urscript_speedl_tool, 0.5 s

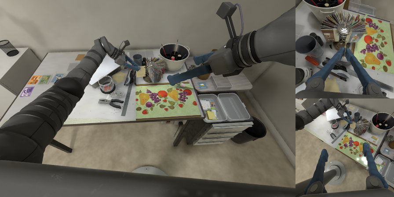R 125 275 318, -46 73 50, 72 -2 69, 124. L -67 552 652, 70 71 11, 16 0 -99, 0. Camera 667, 0 81 59, 100 0 0

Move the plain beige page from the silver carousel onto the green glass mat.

speedl(in_tool([0.000, 0.000, 0.000, 0.00, 0.00, 0.00]), a=5) # right
rq_move(0) # right
speedl(in_tool([0.004, 0.000, -0.027, 0.00, 0.00, 0.00]), a=5) # left
rq_move(255) # left
